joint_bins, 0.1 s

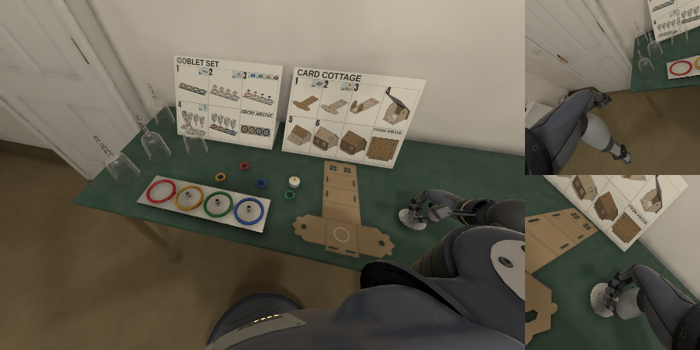R joints 81 139 -113 131 50 -31 39, 209 -535 45, 0 0 -100, 89 -45 0, 5, tips 17 38 122, 24 60 125, 6 57 124, -10 40 60, -21 39 54. L joints 2 72 47 116 81 -105 14, 379 478 315, 0 0 -100, -100 0 0, 96, tips 15 12 123, 21 -106 124, 4 -106 125, -13 -107 122, -28 -104 102. Torso joints 633. Base. Head -20 51. Camera 121 -26 558, 59 -21 -78, -34 -94 0

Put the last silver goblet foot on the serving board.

132 122 128 134 122 121 134 0 127 126 129 128 128 128 128 130 129 128 129 127 128 128 128 126 123 129 131 124 128 127 255 128 128 128 128 128 128 128 128 128 128 128 128 128 128 128 134 128 128 128 128 128
